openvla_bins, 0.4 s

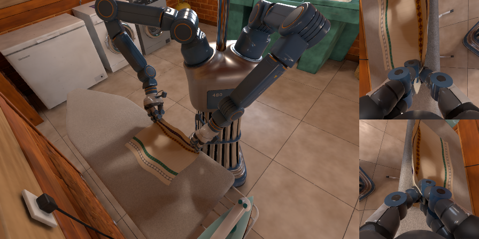R -107 -12 926, 25 97 -3, -65 15 -75, 0, tips 0 -8 116, 16 8 119, -16 8 119. L 72 106 794, -50 66 56, 65 -14 75, 0, tips 0 9 117, 16 -5 118, -16 -7 119. Camera 1586, -10 -68 -73

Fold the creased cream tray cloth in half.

125 127 123 135 134 122 0 128 128 128 128 127 127 128 127 127 125 127 123 136 133 122 0 128 128 127 128 129 127 128 130 127
